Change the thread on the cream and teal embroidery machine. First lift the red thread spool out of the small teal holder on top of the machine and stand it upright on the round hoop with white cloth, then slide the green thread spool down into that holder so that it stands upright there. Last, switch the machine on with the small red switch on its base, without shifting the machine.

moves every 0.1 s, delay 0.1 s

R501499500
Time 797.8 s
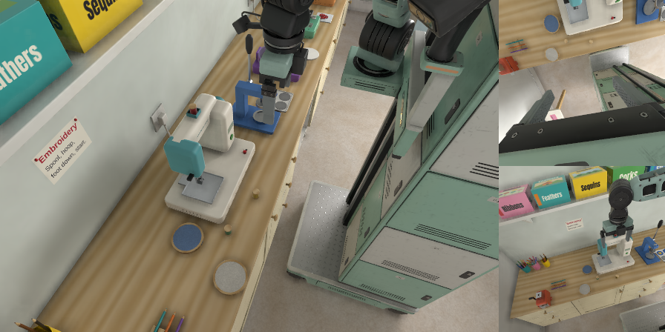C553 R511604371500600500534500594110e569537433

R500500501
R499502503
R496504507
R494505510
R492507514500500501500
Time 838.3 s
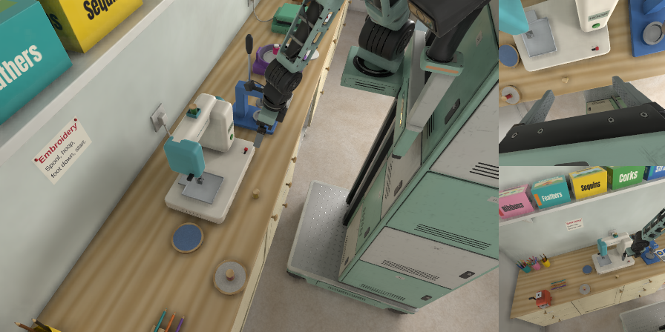C553 R507675417480598507533501594109e559543429

R503496498
hold
hold
hold
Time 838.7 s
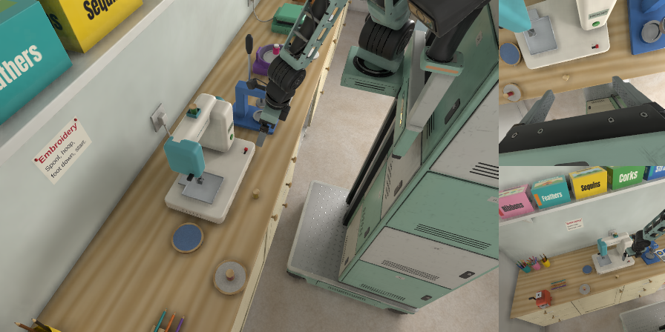C553 R508674417480598507533500594109e560543429

hold
hold
hold
R500500500
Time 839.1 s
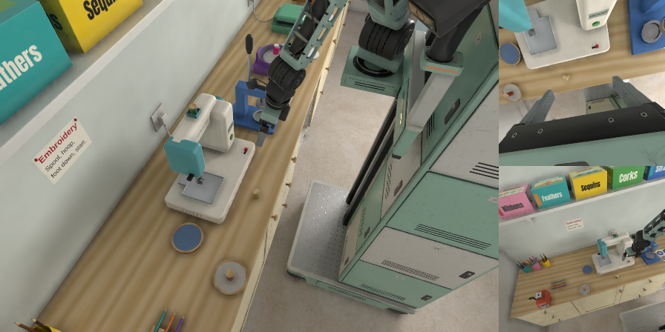C553 R508674417480598507533500594109e560543429

hold
hold
hold
hold
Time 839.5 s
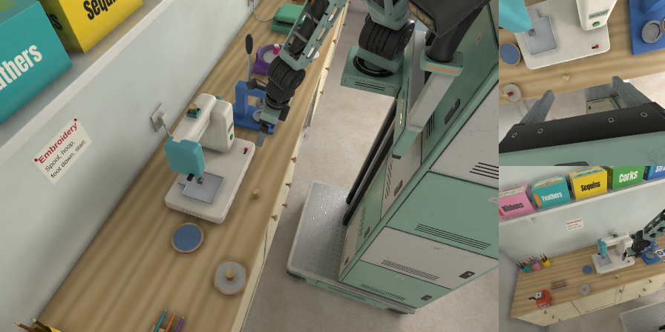C553 R508674417480598507533500594109e560543429

hold
hold
hold
hold
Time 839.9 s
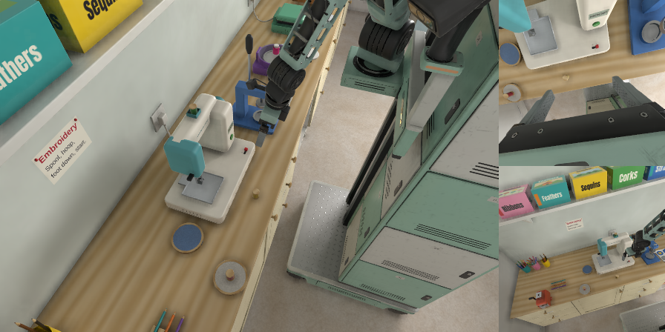C553 R508674417480598507533500594109e560543429

hold
hold
hold
hold
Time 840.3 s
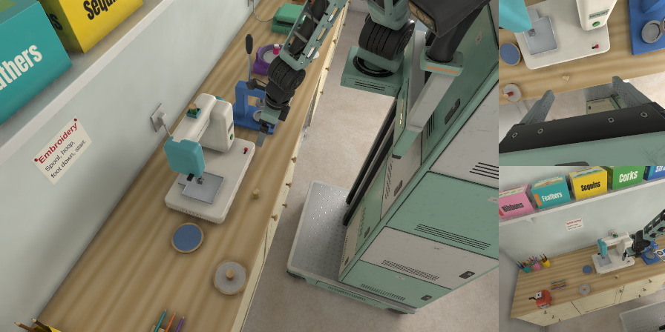C553 R508674417480598507533500594109e560543429

hold
hold
hold
hold
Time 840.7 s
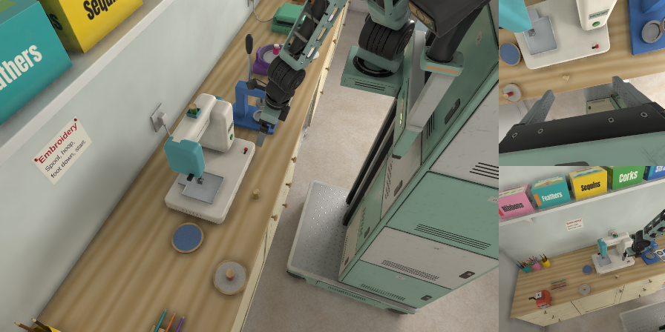C553 R508674417480598507533500594109e560543429

done
